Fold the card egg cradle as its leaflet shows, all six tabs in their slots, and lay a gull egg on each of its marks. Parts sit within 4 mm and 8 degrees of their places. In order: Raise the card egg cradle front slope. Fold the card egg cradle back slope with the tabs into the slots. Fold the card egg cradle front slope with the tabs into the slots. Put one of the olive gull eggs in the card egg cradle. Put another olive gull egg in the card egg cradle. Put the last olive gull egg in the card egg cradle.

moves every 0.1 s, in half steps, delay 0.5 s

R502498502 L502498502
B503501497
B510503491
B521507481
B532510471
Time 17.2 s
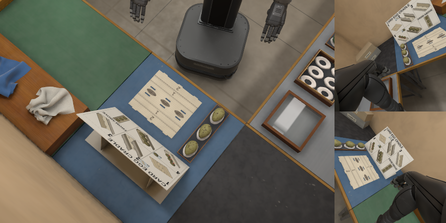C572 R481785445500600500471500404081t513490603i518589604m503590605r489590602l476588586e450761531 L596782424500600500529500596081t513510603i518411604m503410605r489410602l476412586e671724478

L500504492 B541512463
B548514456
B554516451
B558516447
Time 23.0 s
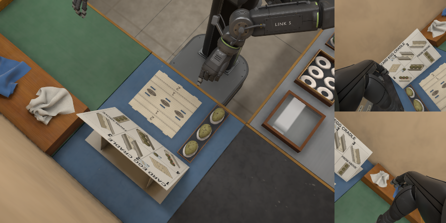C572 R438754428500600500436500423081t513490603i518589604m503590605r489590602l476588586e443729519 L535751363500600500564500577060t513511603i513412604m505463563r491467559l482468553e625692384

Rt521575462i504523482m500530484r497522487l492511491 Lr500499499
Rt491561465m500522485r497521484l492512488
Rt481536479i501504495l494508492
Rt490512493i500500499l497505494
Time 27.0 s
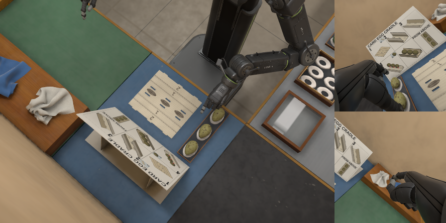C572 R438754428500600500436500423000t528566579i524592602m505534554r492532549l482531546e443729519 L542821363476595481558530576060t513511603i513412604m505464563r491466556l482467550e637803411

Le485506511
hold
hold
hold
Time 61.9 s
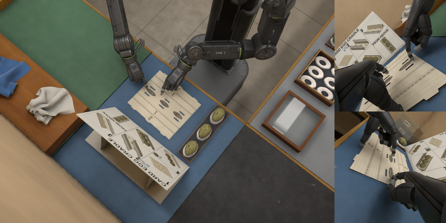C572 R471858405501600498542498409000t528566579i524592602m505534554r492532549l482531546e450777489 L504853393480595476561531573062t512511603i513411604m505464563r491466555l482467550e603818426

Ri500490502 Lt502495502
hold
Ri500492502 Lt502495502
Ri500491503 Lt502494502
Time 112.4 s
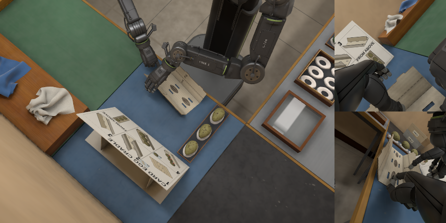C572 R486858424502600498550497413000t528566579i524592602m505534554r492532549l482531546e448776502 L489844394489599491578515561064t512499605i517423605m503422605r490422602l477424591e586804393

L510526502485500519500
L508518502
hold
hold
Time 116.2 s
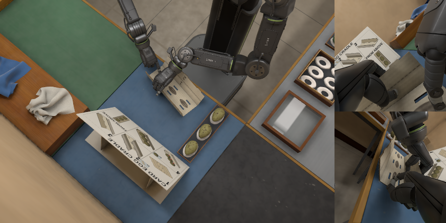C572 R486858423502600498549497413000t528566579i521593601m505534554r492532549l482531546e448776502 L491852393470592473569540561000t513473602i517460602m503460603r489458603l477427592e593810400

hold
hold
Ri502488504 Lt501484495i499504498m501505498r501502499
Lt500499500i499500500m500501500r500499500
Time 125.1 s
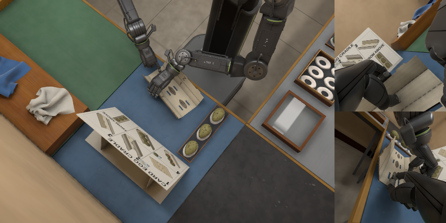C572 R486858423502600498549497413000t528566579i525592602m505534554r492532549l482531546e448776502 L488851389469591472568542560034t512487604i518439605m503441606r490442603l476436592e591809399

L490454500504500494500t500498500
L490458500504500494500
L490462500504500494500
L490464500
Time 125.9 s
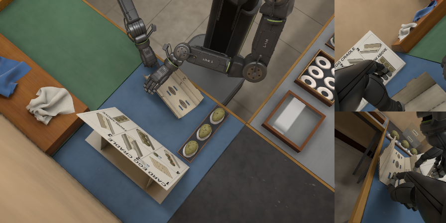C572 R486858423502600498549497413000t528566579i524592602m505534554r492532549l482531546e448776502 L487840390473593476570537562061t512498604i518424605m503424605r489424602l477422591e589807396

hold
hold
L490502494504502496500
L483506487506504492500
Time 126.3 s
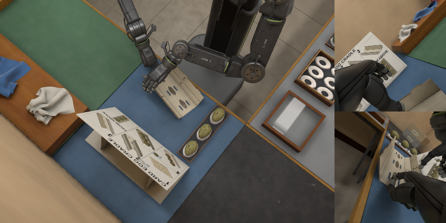C572 R486858423502600498549497413000t528566579i524592602m505534554r492532549l482531546e448776502 L486836390475594477570534562061t512498604i518424605m503424605r489424602l477423591e587806395

Ri500489504 L473508483511508488500
L471508481511508488500
L471506479511508488500
Ri500490503 L473506479511508488500e467476480
L481506483508506490500
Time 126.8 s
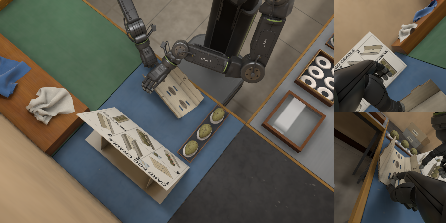C572 R486858423502600498549497413000t528566579i524592602m505534554r492532549l482531546e448776502 L485836390475594478571533562061t512498604i518424605m503424605r489424602l477423591e587806394

Ri500491503 L486508489506504492500
L494510496
L498510498504500496500
L500512498
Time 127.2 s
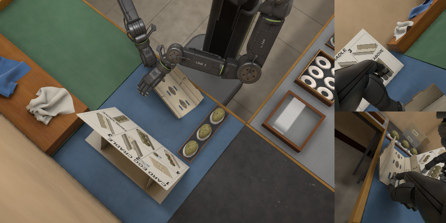C572 R486858423502600498549497413000t528566579i524592602m505534554r492532549l482531546e448776502 L481838387481597484575525561061t512498604i518424605m503424605r489424602l477423591e582804393

L502512498502500496500
Ri499491502 L506508502
L514506507
L520504511
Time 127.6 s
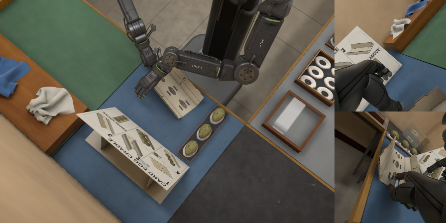C572 R486858423502600498549497413000t528566579i524593602m505534554r492532549l482531546e448776502 L478840386485598488578520560061t512498604i518424605m503424605r489424602l477423591e578801391

Ri499489502 L523502513
L525502515
L525504519
Ri500488503 L525504521
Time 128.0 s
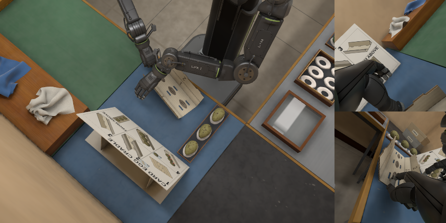C572 R486858423502600498549497413000t528566579i524593602m505534554r492532549l482531546e448776502 L479841386486598489578518560060t512497604i518424605m503424605r489424602l477423591e578802391

L525504519
L525506519
L523510519
L523512519t501502501
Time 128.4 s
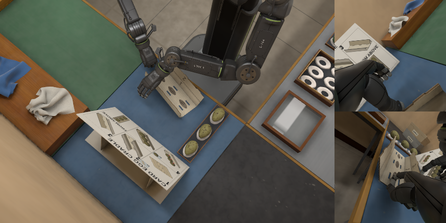C572 R486858423502600498549497413000t528566579i524592601m505534554r492532549l482531546e448776502 L482842388486598489578518560059t512496604i518424605m503424605r489424602l477423591e581803391

Ri499489504 L523514517
L521518515t501504500
Ri499488504 L517520513
Ri500489504 L514522511
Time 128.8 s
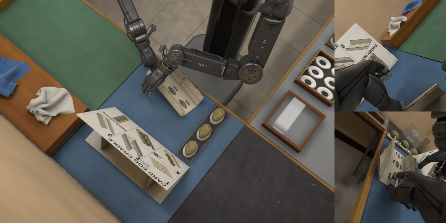C572 R486858423502600498549497413000t528566579i524592601m505534554r492532549l482531546e448776502 L485842390486598489578518560059t512496604i518424605m503424605r489424602l477423591e584804392

L510522508
hold
hold
Ri500490503
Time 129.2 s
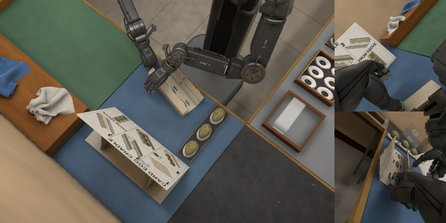C572 R486858423502600498549497413000t528566579i524592602m505534554r492532549l482531546e448776502 L488844393486598489578518560059t512496605i518424605m503424605r489424602l477423591e586805393

Lt502499500
Lt502498500
Ri500491503
Lt502497500
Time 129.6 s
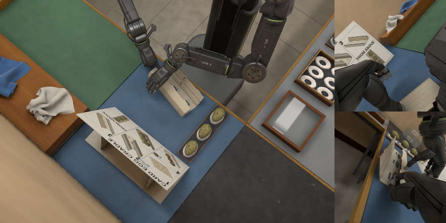C572 R486858423502600498549497413000t528566579i524592602m505534554r492532549l482531546e448776502 L490847394487598489578517560063t512499604i518424605m503424605r489424602l477423591e588806394

L504502502500500500500
Ri500490502 L508502504t502496500
L512502507502500498500
L512502509t502498501e506498496
L514502509502498498500
L514500511
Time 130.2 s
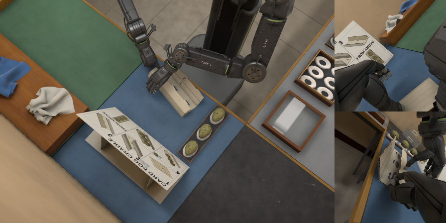C572 R486858423502600498549497413000t528566579i524592602m505534554r492532549l482531546e448776502 L490847394487599489578517560062t512499604i518424605m503424605r489424602l477423591e588806394

Ri500490503 L514500511502500498500t502504500
L514500509502500498500t501505500
L512500507t501506500
Lt500506500
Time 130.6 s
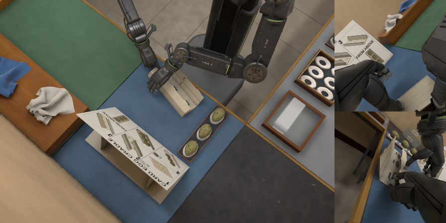C572 R486858423502600498549497413000t528566579i524592602m505534554r492532549l482531546e448776502 L491847395488599490578516560056t513493604i518424605m503424605r489424602l477423591e589806394

Lt499506499
Lt499506499
Ri500489504 Lt499505499
Lt499503500
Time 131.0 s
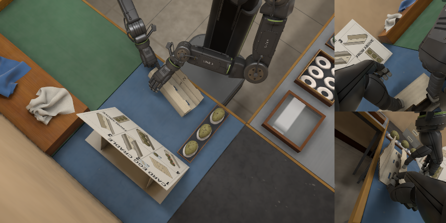C572 R486858423502600498549497413000t528566579i524593602m505534554r492532549l482531546e448776502 L493847397489599491578514561056t514493605i518424605m503424605r489424602l477423591e590806394

Lt499501500
Lt499498500
Ri500490503 Lt499497500
hold
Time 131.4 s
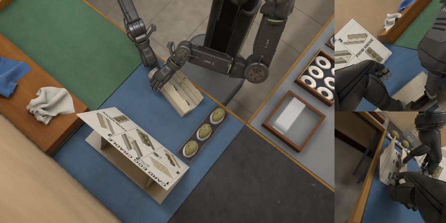C572 R486858423502600498549497413000t528566579i524593601m505534554r492532549l482531546e448776502 L494847397489599491578514561060t514497605i518424605m503424605r489424602l477423591e590806394

Ri500491503
Lt500499500
L498492498498500502500
Ri499490502 L492478494496500504500
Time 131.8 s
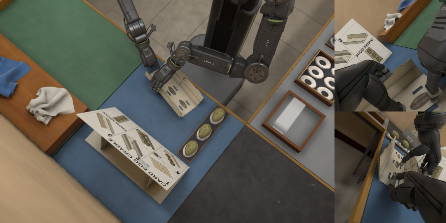C572 R486858423502600498549497413000t528566579i524592602m505534554r492532549l482531546e448776502 L494847397489599491578514561062t513499604i518424605m503424605r489424602l477423591e591806394

L484462489494500508500
L479454485494500510500
L475454483494500508500
L473462483
L471472481
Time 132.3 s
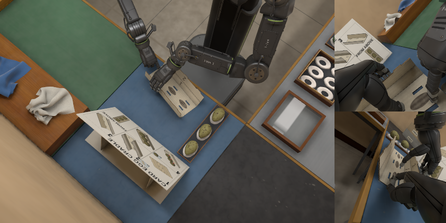C572 R486858423502600498549497413000t528566579i524593602m505534554r492532549l482531546e448776502 L494847397489599491578514561060t512497604i518424605m503424605r489424602l477423591e591806394

Ri500489503 L471478479502500500500
L475484479
L483494485502500498500
Ri499489504 L490500490
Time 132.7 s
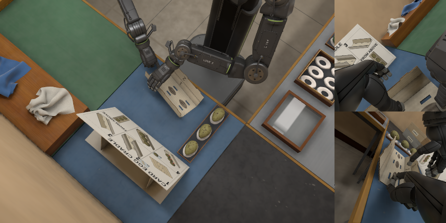C572 R486858423502600498549497413000t528566579i524592601m505534554r492532549l482531546e448776502 L491841395485598488578519560060t512497604i518424605m503424605r489424602l477423591e589805393

L494506496500500498500e490494494
L498508498
L500510498502500498500
L502508498
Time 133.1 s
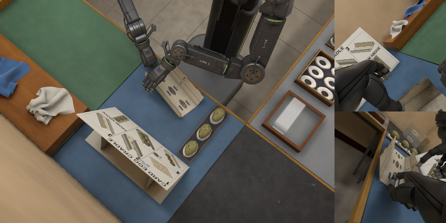C572 R486858423502600498549497413000t528566579i524592601m505534554r492532549l482531546e448776502 L486837391485598488578519560060t512497604i518424605m503424605r489424602l477423591e584804392

Ri500490503 L504508500
L506508504
L510510506502500498500
L512510509
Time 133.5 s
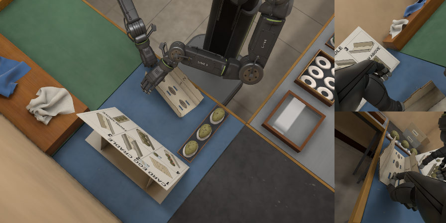C572 R486858423502600498549497413000t528566579i524592602m505534554r492532549l482531546e448776502 L485838390486598488578519560060t512497604i518424605m503424605r489424602l477423591e583803391

L512510509
L512512509502500498500
L510512508502500496500
Ri500490502 L510510506502500496500
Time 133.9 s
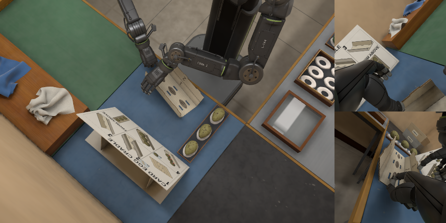C572 R486858423502600498549497413000t528566579i524592602m505534554r492532549l482531546e448776502 L485839390486598489578518560060t512497604i518424605m503424605r489424602l477423591e583803391

L506506504
hold
hold
Ri499489503
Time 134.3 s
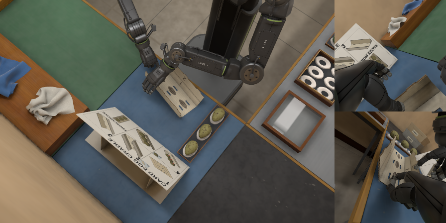C572 R486858423502600498549497413000t528566579i524592602m505534554r492532549l482531546e448776502 L487841392487599490578516561060t512497604i518424605m503424605r489424602l477423591e585804392

hold
Ri499488503
L500492498498500502500
Ri499489504 L496476494496500506500
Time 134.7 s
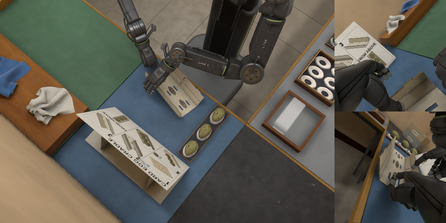C572 R486858423502600498549497413000t528566579i524592601m505534554r492532549l482531546e448776502 L488842392489599491578514561060t512497604i518424605m503424605r489424602l477423591e585804392

L490466490494500508500
L485470485
L481480481
L479490481
L481498483500500502500
Ri500489503 L487504487
L492508494500500500500
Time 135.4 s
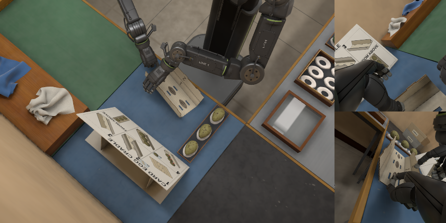C572 R486858423502600498549497413000t528566579i524592602m505534554r492532549l482531546e448776502 L487839392486598489578517560060t512497604i518424605m503424605r489424602l477423591e585804392

L496510498502500498500
L500508500
L500506500
hold
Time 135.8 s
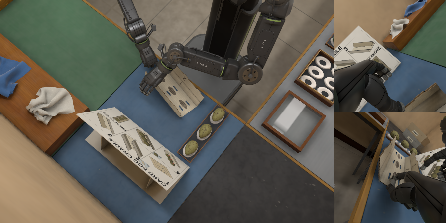C572 R486858423502600498549497413000t528566579i524592602m505534554r492532549l482531546e448776502 L483838389485598488578519560060t512497604i518424605m503424605r489424602l477423591e583803391

hold
hold
L504500502500500498500
L504500502502500496500
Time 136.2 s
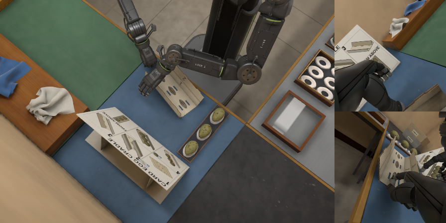C572 R486858423502600498549497413000t528566579i524592602m505534554r492532549l482531546e448776502 L483839388486598489578518560060t512497604i518424605m503424605r489424602l477423591e582803391

L504502502
L504504500
L504506502502500498500
L506506504502500498500
Ri499489502 L508506506502500498500
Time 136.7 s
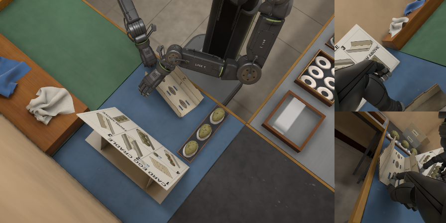C572 R486858423502600498549497413000t528566579i524592602m505534554r492532549l482531546e448776502 L483840388487599490578517560060t512497604i518424605m503424605r489424602l477423591e581803391

L510506508
L512508511502500498500
L514508511502500496500
Ri500490503 L516508511
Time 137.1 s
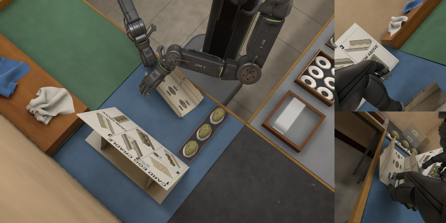C572 R486858423502600498549497413000t528566579i524592602m505534554r492532549l482531546e448776502 L483840388488599490578515560060t512497604i518424605m503424605r489424602l477423591e581803391

L516510511t501503501
L518512511e510502498
Ri500489504 L516514511t501503500
L512510509
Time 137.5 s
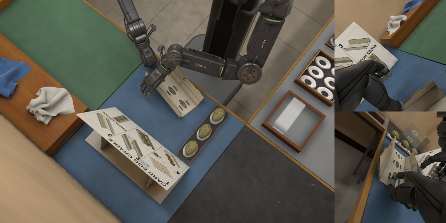C572 R486858423502600498549497413000t528566579i524592601m505534554r492532549l482531546e448776502 L484841390489599492578514561058t512495604i518424605m503424605r489424602l477423591e582803392

Ri499488504 Lt500499500
Lt500499500
hold
L502500500
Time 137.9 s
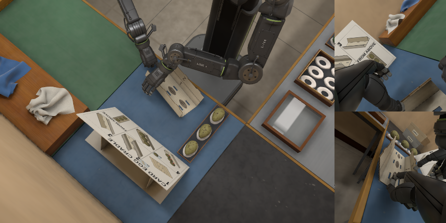C572 R486858423502600498549497413000t528566579i524593601m505534554r492532549l482531546e448776502 L486842391491599492578512561061t513498605i518424605m503424605r489424602l477423591e583804392

hold
hold
hold
L494482496498500504500
L486466489496500506500
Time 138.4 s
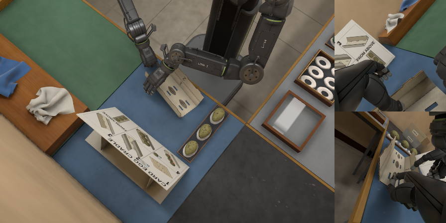C572 R486858423502600498549497413000t528566579i524592602m505534554r492532549l482531546e448776502 L487843392490599492578512561060t513497605i518424605m503424605r489424602l477423591e584804392

L475462477498500504500
L465474470
Ri500489503 L467496470502500498500
L473512479502500496500
L486522489
L496520498
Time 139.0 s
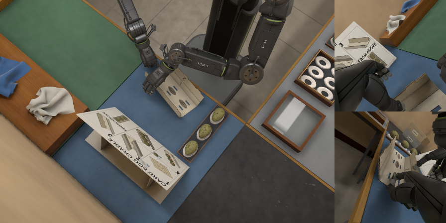C572 R486858423502600498549497413000t528566579i524592602m505534554r492532549l482531546e448776502 L486840391488599491578515561060t513497605i518424605m503424605r489424602l477423591e583803391

L510514506
L521506513
Ri499489503 L533502522
L539502528e530506499
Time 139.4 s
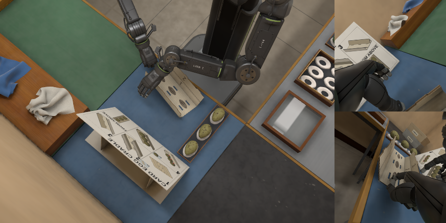C572 R486858423502600498549497413000t528566579i524592602m505534554r492532549l482531546e448776502 L481841387490599492578513561060t513497605i518424605m503424605r489424602l477423591e579802391

L539506530
L537510528
L535516526502500498500
L531522521504500496500t499503499
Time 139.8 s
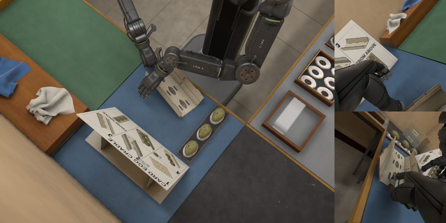C572 R486858423502600498549497413000t528566579i524592602m505534554r492532549l482531546e448776502 L483842388490599492578513561059t513496605i518424605m503424605r489424602l477423591e581803391

L525526517t499504499
L519528515504500494500t499505499
L512526511t499506500
L506524506
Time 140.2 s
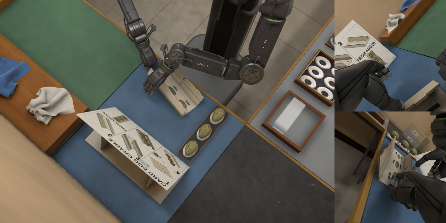C572 R486858423502600498549497413000t528566579i524592602m505534554r492532549l482531546e448776502 L489843392490599492578513561057t513494605i518424605m503424605r489424602l477423591e585804392

L502522502t499505500
L500520500
L500516500
Lt500505500
